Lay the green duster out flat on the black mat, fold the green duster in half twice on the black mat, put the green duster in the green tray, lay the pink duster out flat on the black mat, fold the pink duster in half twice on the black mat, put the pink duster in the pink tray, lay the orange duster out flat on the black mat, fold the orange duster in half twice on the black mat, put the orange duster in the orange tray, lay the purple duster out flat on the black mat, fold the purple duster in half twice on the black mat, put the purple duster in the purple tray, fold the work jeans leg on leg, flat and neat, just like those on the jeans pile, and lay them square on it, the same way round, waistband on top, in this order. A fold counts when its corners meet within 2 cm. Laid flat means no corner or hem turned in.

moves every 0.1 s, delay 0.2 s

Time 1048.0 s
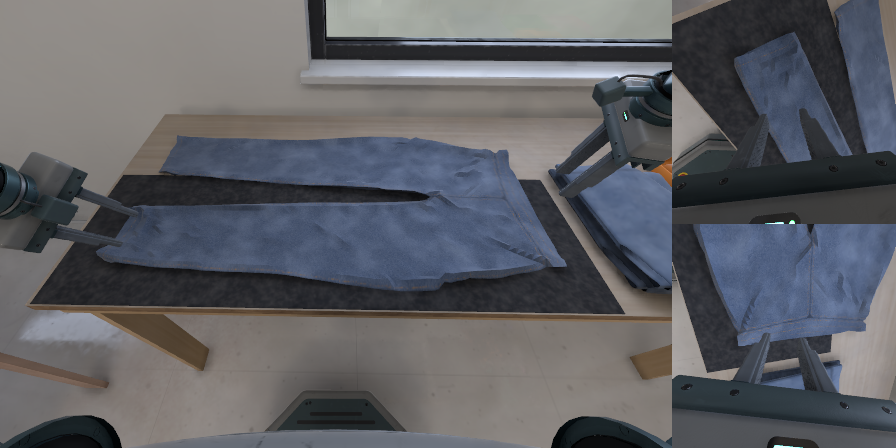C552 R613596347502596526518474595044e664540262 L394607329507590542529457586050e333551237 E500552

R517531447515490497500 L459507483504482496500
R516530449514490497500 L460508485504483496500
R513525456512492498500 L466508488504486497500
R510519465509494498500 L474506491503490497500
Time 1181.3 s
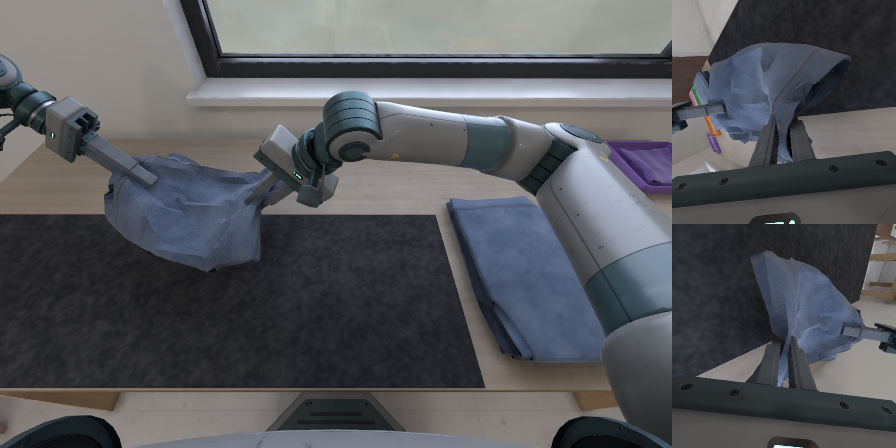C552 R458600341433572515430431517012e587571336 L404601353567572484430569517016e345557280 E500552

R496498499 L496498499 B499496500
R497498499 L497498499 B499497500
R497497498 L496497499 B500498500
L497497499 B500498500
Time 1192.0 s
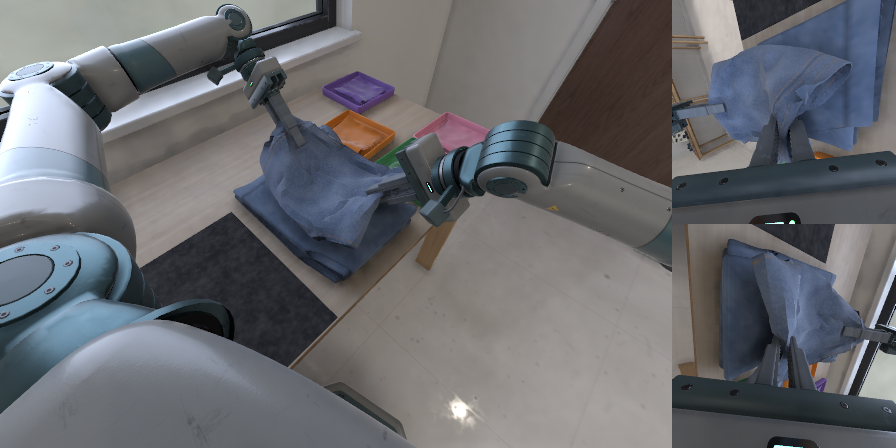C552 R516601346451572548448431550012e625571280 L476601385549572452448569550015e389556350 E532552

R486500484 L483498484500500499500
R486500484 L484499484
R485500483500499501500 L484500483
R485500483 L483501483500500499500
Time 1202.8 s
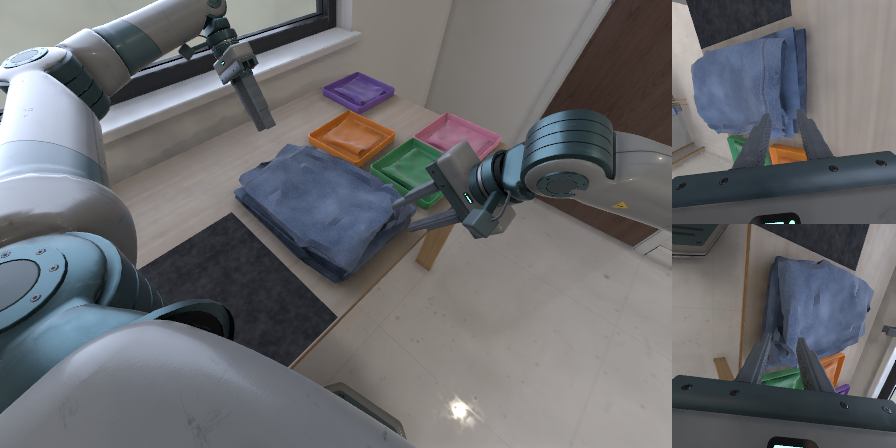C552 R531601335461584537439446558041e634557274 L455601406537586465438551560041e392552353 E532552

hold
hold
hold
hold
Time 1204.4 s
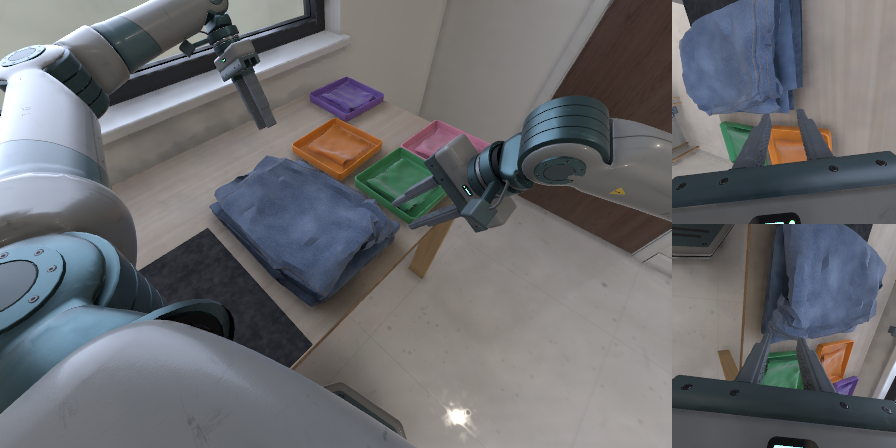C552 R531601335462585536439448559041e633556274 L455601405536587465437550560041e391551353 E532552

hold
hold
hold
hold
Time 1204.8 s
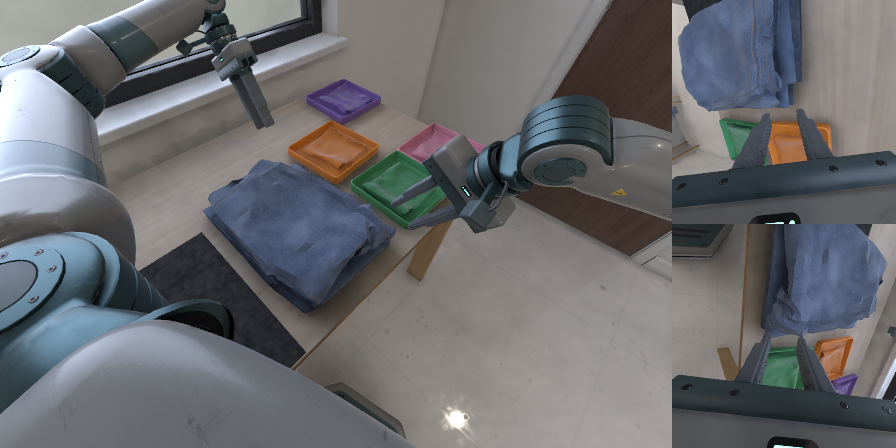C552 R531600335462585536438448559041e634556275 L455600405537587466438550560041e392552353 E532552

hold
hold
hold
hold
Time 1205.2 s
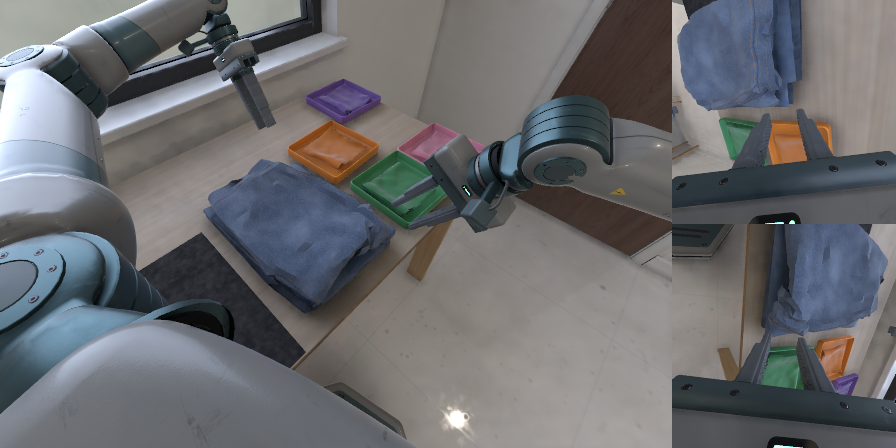C552 R531601335462585536439448559041e633556274 L455600405536587466438550560041e392551353 E532552

hold
R498502499501500501531 L502504497499500499511
R495506499503500503500 L504509495498500498500
R492511498504500505500 L507515492496500496500
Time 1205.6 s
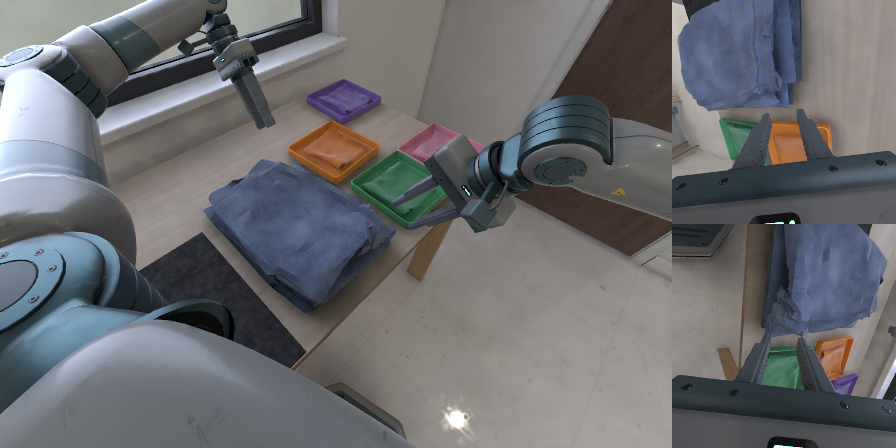C552 R531601335462585536439448559041e634557274 L455600405536587466438550560041e392552353 E532552

R491515497506500506500 L511519490495500494500
R490518497506500507500 L513522488494500494500
R490519498507500507500 L515524487493500493500
R491520499507500507500 L516524486493500493500
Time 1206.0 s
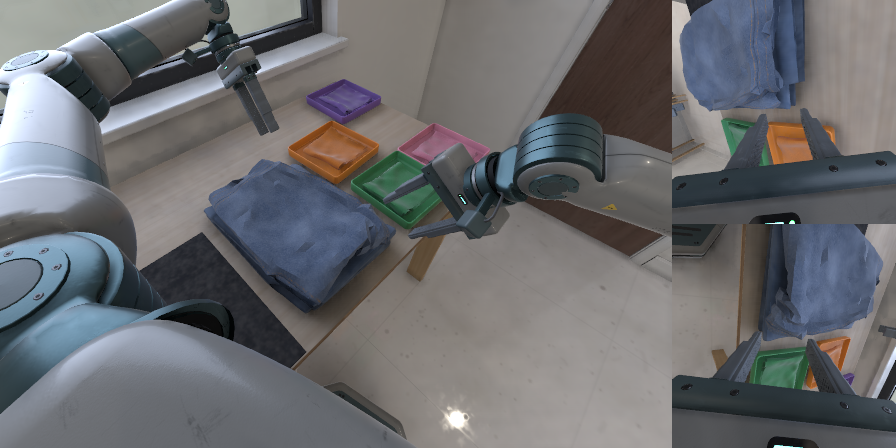C552 R529604335458582540441442557072e635564272 L457606403540583462440555558052e392555353 E532552

R492521499507500507500 L516523485493500493500
R494523499507500507500 L515522484494500493500
R494522499506500507500 L514521483494500494500
R495519498506500506500 L512518486495500495500
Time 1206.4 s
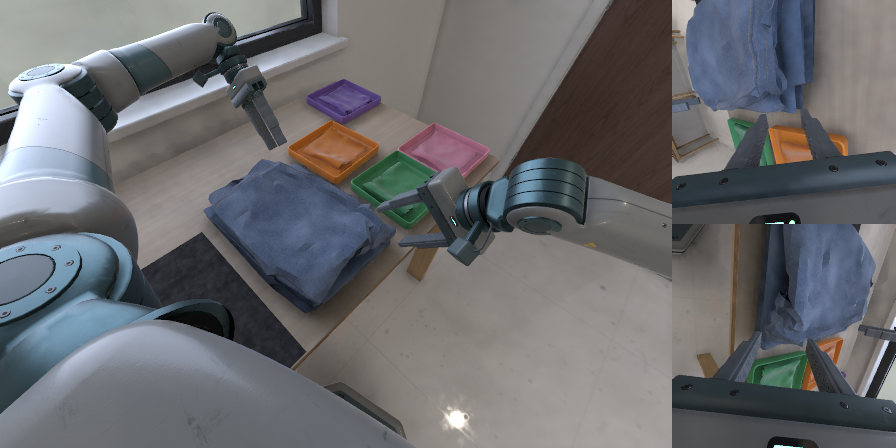C552 R526611335452575545446434552072e636575268 L462614400546577456444564553052e393559353 E532552

R497514498 L509513489496500496500
R498508498503500502500 L506508494
hold
hold
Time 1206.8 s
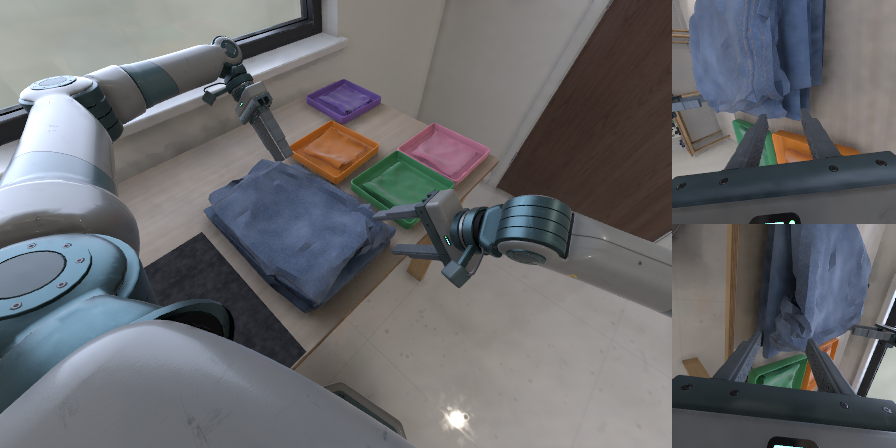C552 R525617335448570549450428548072e636583264 L466619396550572452448570550052e393563353 E532552

hold
hold
R498500498 L502500496499500499496
R495500497501500501500 L504502494
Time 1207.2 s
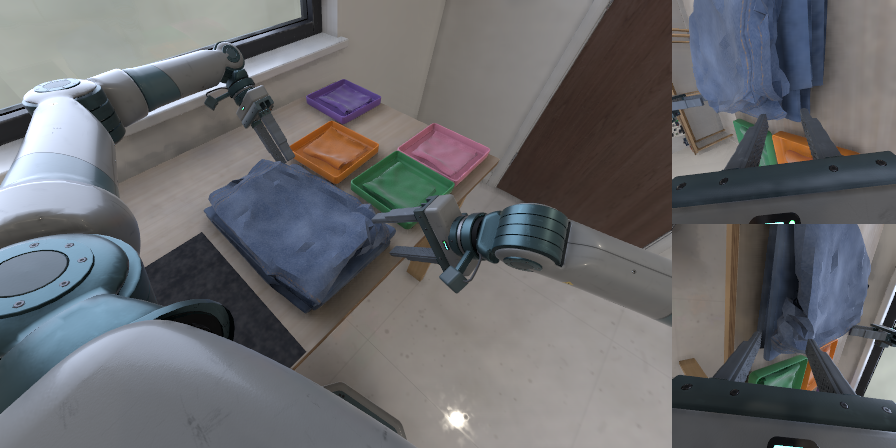C552 R524617335447569550450427548072e636584264 L466620395551571451449570549052e393563353 E532552

R491501498 L507503492498500498500
R489501499501500502500 L510504490498500498500
R489500502 L513504487498500498500
R490500505 L516504484498500498500
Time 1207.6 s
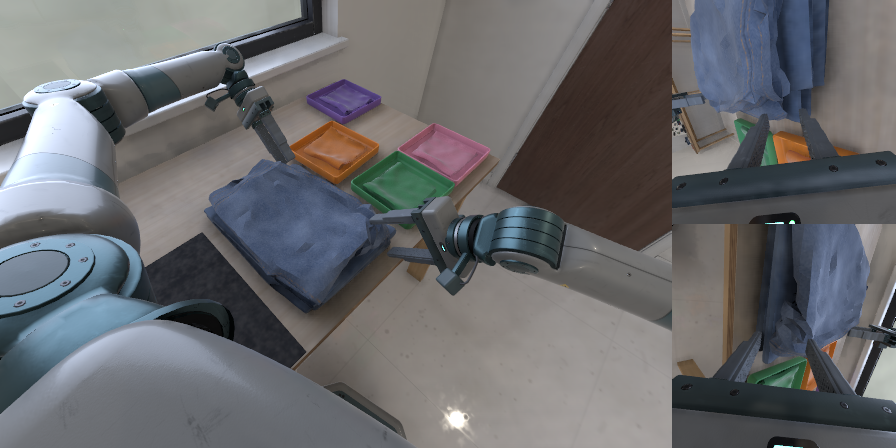C552 R522618335447568550451427547072e635586264 L467620395552570451449571549048e393563353 E532552

R491499506 L516504483
R491498507 L515504483e500501500
R491498507 L513504486
R491498507 L514504486
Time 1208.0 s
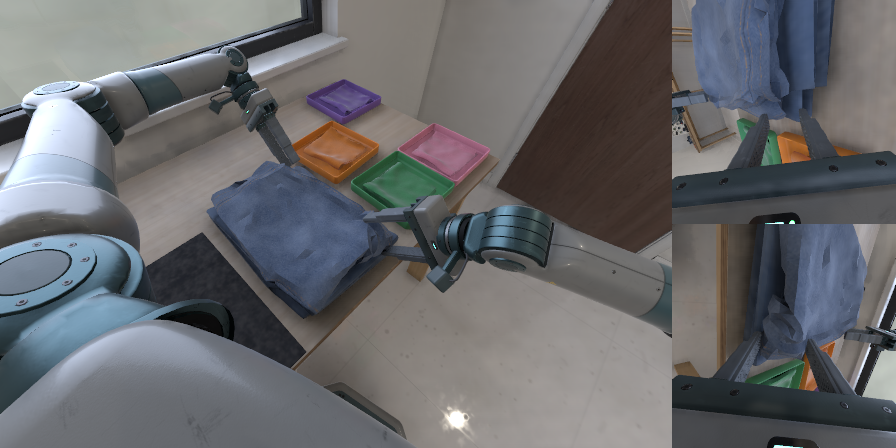C552 R520618336447568550451427548073e632586267 L470620393552570451450571549049e392563353 E532552

R492499506
hold
hold
L504504493
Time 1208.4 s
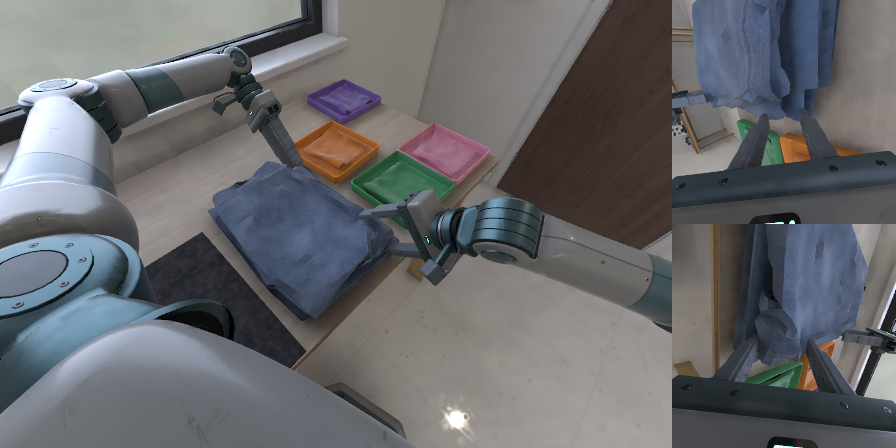C552 R517618338447568550451427548072e630586269 L473620391552570451450571549048e392563352 E532552

hold
hold
R500499499501500500464 L504504494498500499476
hold
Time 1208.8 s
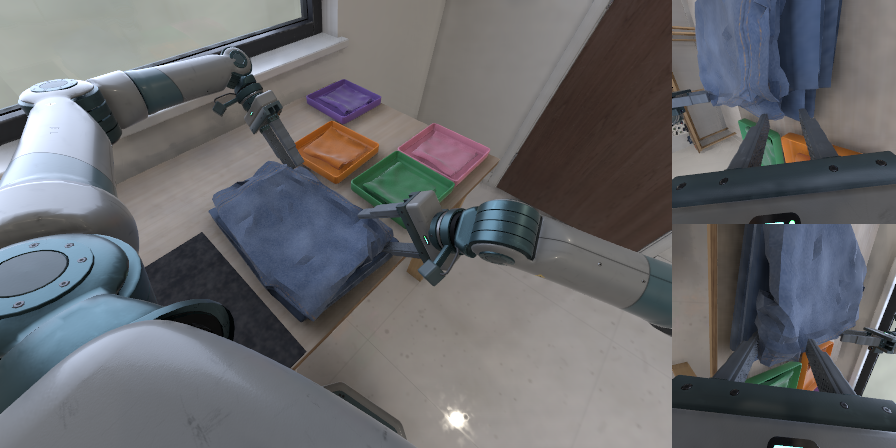C552 R517618338446568550452426547072e631587269 L473620391552570451450572548048e392563352 E532552

hold
R500499499500500500500
hold
hold
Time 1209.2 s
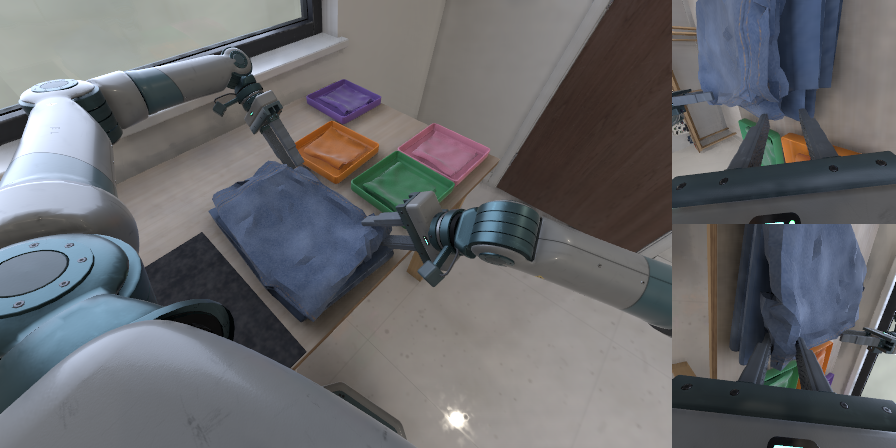C552 R517618338446567551451426547036e631587269 L473620390552569451450572548048e392563353 E532552

hold
R501498499
hold
hold
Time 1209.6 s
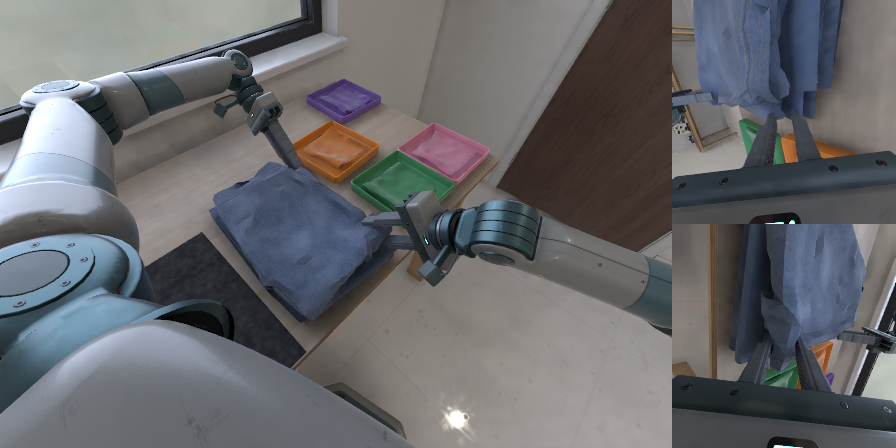C552 R517618338446567551451426547036e631587269 L473621390553569450450573547024e392563353 E532552

hold
hold
R500500499500500500490 L502502496499500500476
R500500499500500500490
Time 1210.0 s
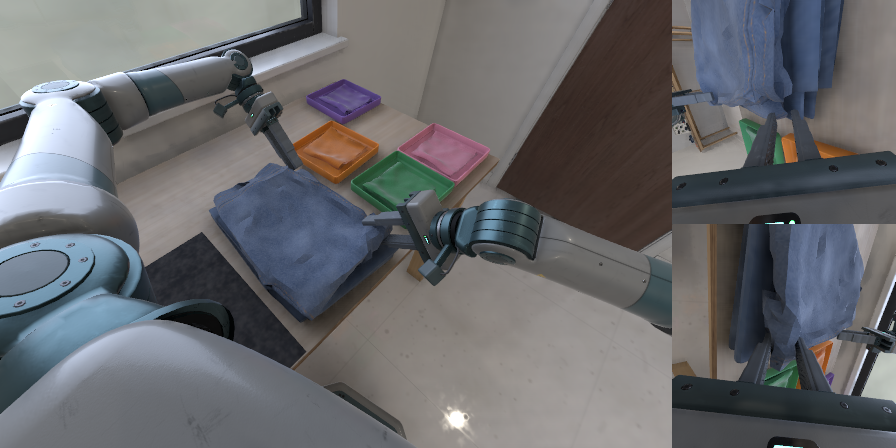C552 R518617338446567551451426547036e631587269 L473621390553569450450573547024e392563353 E532552

R500500499500500500490
R500499499500500500490
R500499498500500500490
R500499498500500500491
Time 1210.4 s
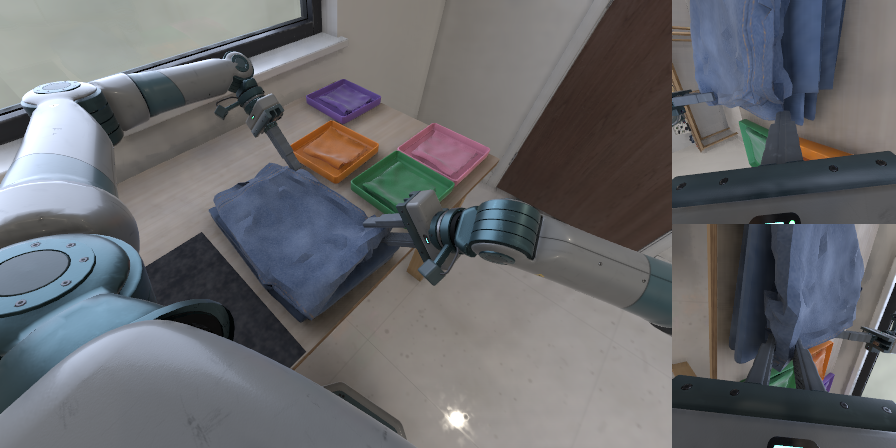C552 R517618338446568550451426547018e630587269 L474622389553568449450573547000e392563352 E532552

R500499498500500500491
R500500499500500500493
R500500499500500500493 L500499498
R500499499500500500494
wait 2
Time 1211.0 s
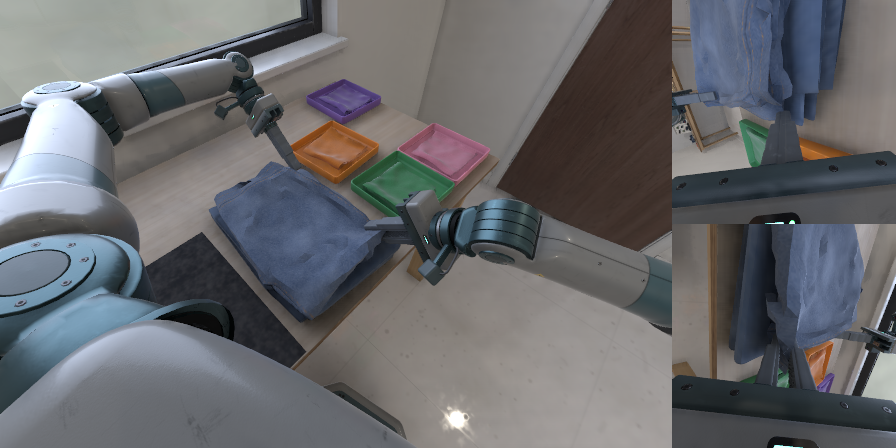C552 R517618338446568550451426547013e630587269 L473622389553568449450573547000e392563352 E532552

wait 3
R501499499 L499498500
R502498500 L498496502
R504498500 L497494504
R506498501 L497493506
R507498501 L496492506
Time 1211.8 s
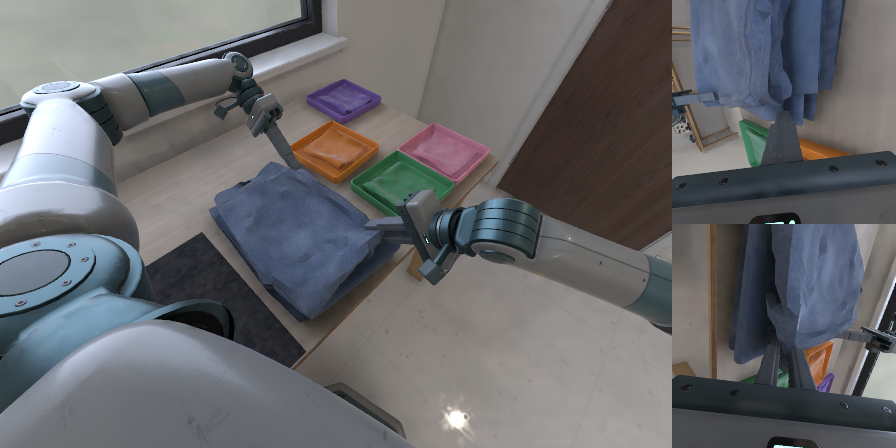C552 R518617339446568550451426547013e631586269 L473621390553568450450573547000e392563353 E532552

R507497502 L496491506
R507497502 L495490506
R507496502 L495489506
R507497502 L495489507
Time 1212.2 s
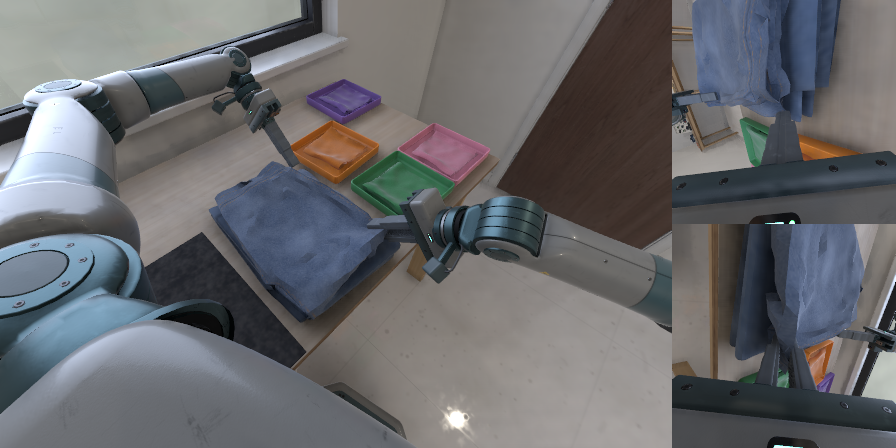C552 R519617339446568550451426547013e632585268 L472619392553568449450573547000e393563353 E532552

R507497501 L496490507
R508498501 L496490506
R508498501 L495490505
R507498501 L496491504
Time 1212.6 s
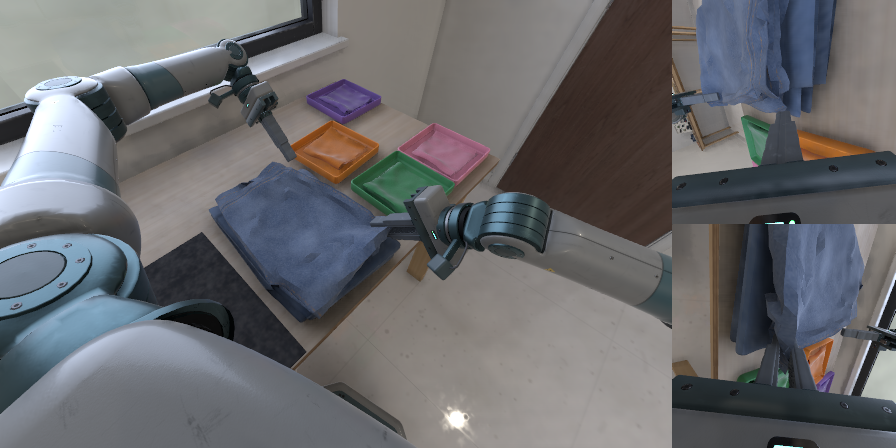C552 R521616340446568550451426547013e633585267 L470616394553568449450573547000e394562354 E532552

R506499500e504495498 L497493502
hold
hold
hold
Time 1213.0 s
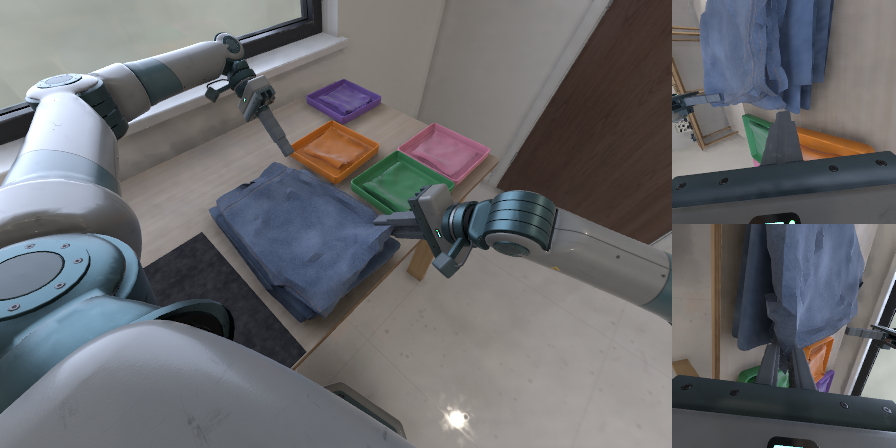C552 R522616341446567550451426547013e634584266 L469614396553568449450573547000e395561354 E532552

hold
R501495498
R500491498
R499486498
R498482497
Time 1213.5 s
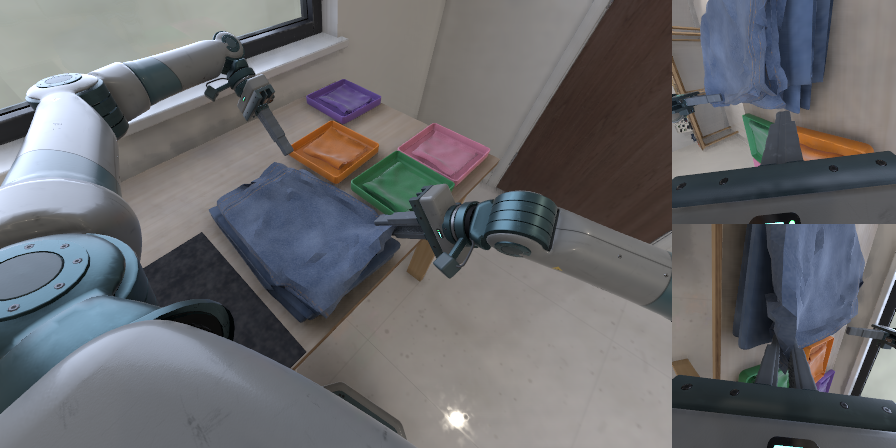C552 R523616340446567550451426547013e634583267 L469614396553568449450573547000e395561354 E532552

R497479497
R496478497
R494478496
R493479495
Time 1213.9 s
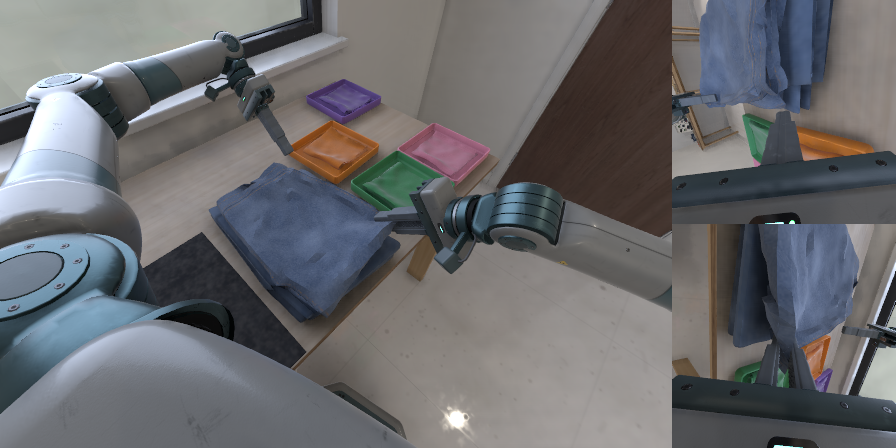C552 R522611340446568550451426547012e634579269 L469614396553568449450573547000e395561354 E532552

R494481495
R495486495
hold
hold
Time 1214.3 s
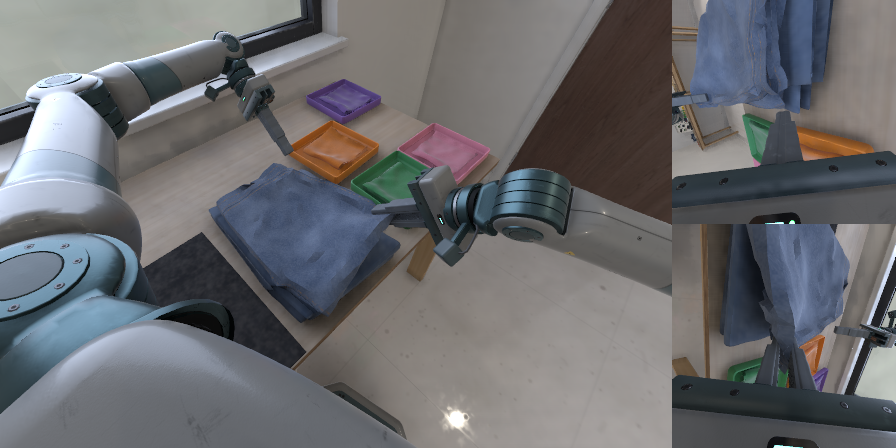C552 R520605339446568550451426547012e633576271 L469614396553568449450573547000e395561354 E532552

R500497498
hold
hold
R502500499
R503502501501500501500
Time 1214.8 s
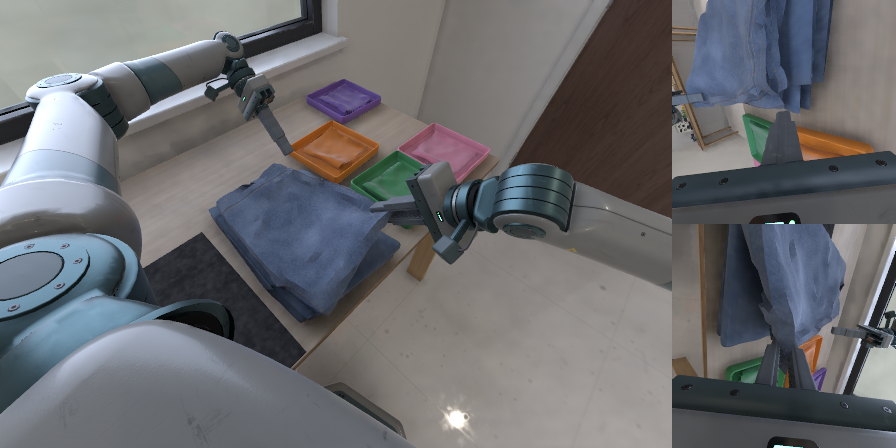C552 R519604339446568550451426547012e632576272 L469614396553568449450573547000e395561354 E532552

R504506502
R505509503
R506512502501500501500
R507513501
R507513500501500502500
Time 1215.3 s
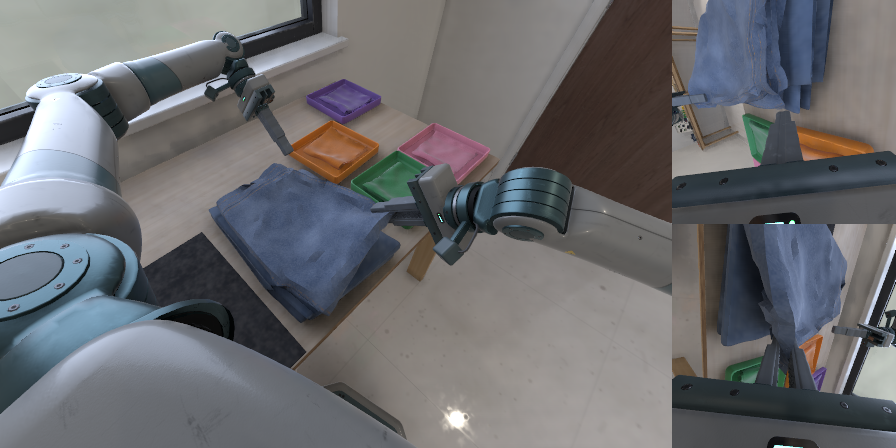C552 R520606340446567551452426546012e633578270 L469614396553568449450573547000e395561354 E532552

R506512500502500502500
R504513500502500503500
R502513499503500503500
R498512497503500503500
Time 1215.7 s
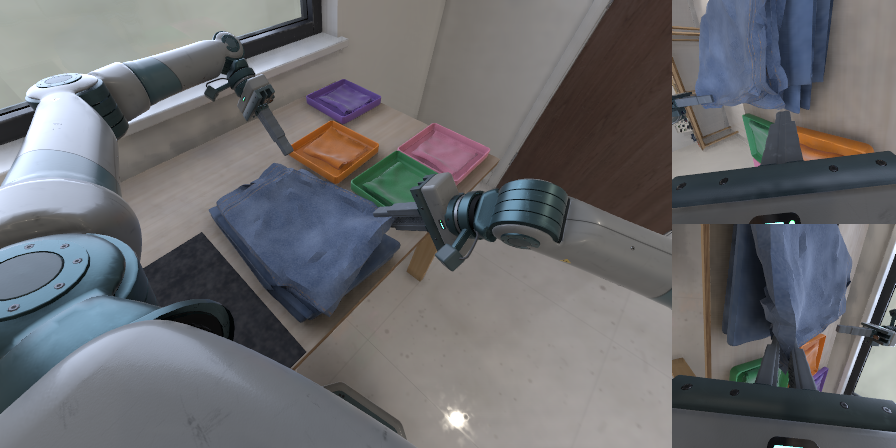C552 R522611341445565552453424545012e634583267 L469614396553568449450573547000e395561354 E532552

R495511495503500503500
R492510493503500503500
R491509492503500503500
R491507493
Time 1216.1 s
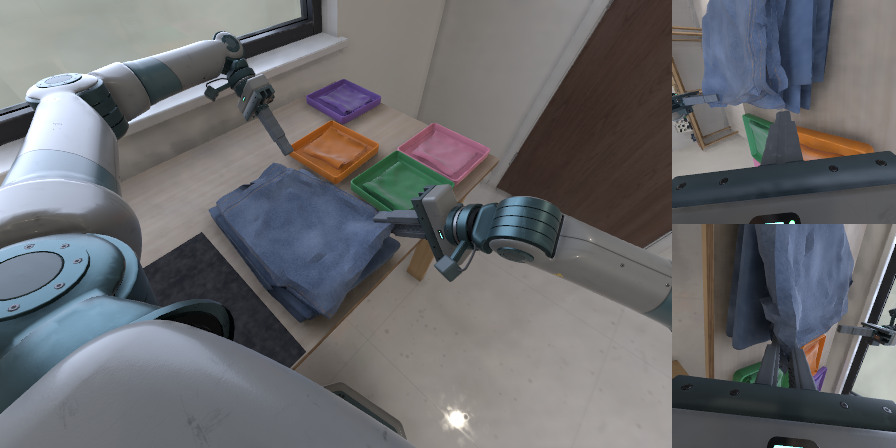C552 R521615340443562554455422543012e634588264 L469614396553568449450573547000e395561354 E532552

R493505494
R495503496501500501500
hold
hold
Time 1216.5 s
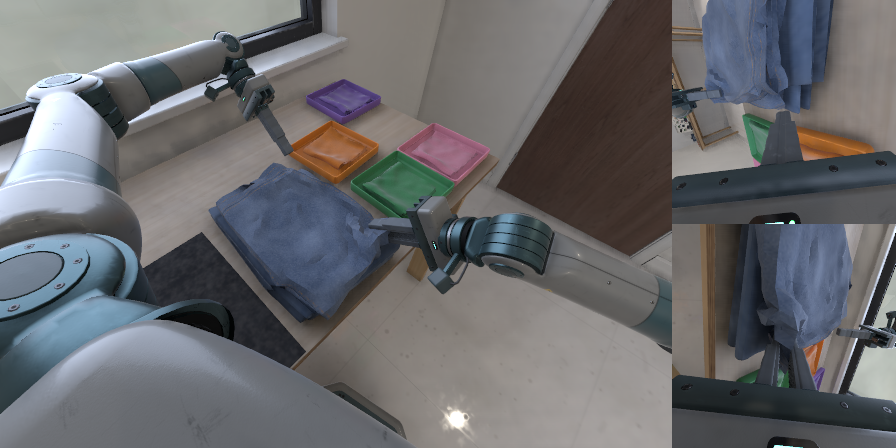C552 R519617339442560555457420541012e633592262 L468614396553568449450573547000e395561354 E532552

hold
hold
R499499499500500500528
hold
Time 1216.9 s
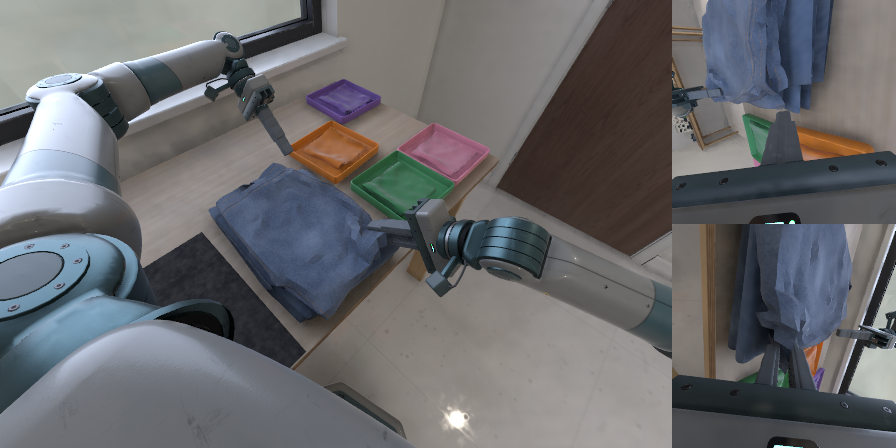C552 R519617338442559555457420541012e633593262 L468614396553568449450573547000e395561354 E532552

hold
R500499499500500500497
R500499499500500500490
hold
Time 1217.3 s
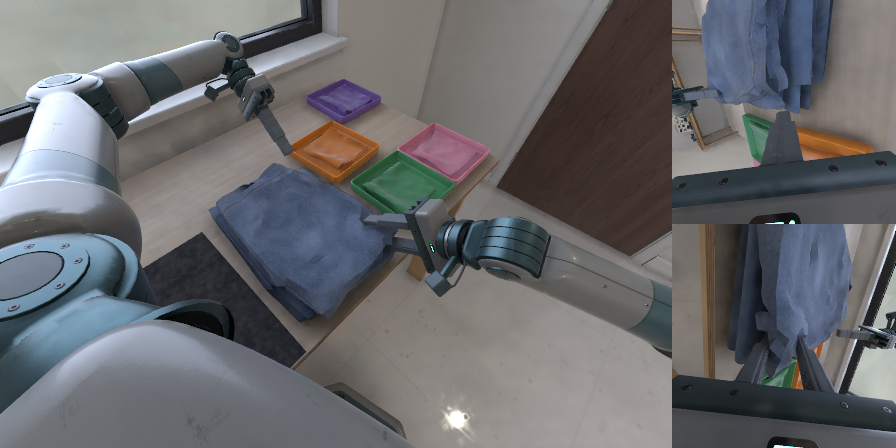C552 R518617338442560555457420541038e633593262 L469614396553568449450573547000e395561354 E532552

R500499499500500500509
hold
hold
hold
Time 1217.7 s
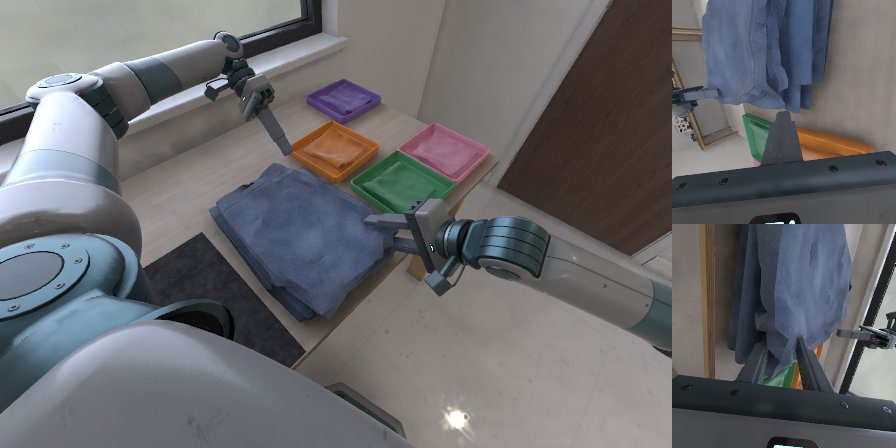C552 R518617339442560555457420542040e632593263 L469614396553568449450573547000e395561354 E532552

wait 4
R503498501
R506497503e505493498
R511497505
R514497505
R517498502
R517497499
